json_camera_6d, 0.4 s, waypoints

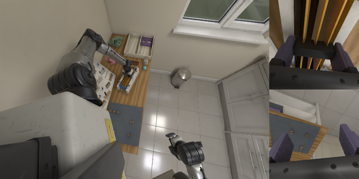R 229 326 535, 0 36 93, 34 88 -34, 94. L -69 -151 954, -1 38 93, 91 38 -14, 71. Base. Head 70 69. Camera 1806, 0 -36 -93
{"right": {"position": [0.229, 0.326, 0.535], "rotation": [0.940, -0.318, 0.123, 0.341, 0.877, -0.339], "gripper": 0.094}, "left": {"position": [-0.069, -0.151, 0.954], "rotation": [0.407, -0.843, 0.352, 0.914, 0.381, -0.141], "gripper": 0.071}, "base": [0.000, 0.000, 0.000], "head": [1.223, 1.201]}

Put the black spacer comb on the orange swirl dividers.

{"right": {"position": [0.230, 0.326, 0.535], "rotation": [0.940, -0.318, 0.123, 0.341, 0.877, -0.339], "gripper": 0.094}, "left": {"position": [-0.069, -0.149, 0.957], "rotation": [0.406, -0.855, 0.323, 0.914, 0.379, -0.146], "gripper": 0.061}, "base": [0.000, 0.000, 0.000], "head": [1.223, 1.201]}
